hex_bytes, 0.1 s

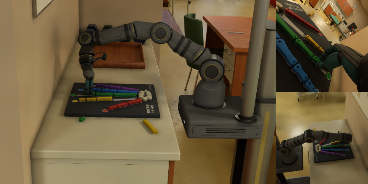R -177 624 1638, 0 100 -3, 10 -3 -99, 8, tips 14 28 105, 17 50 105, 3 48 105. Base. Camera 658, 1 35 94, 100 -4 0

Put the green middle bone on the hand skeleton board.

8028037F98208497D6FFF800800800800800800800800800800800800
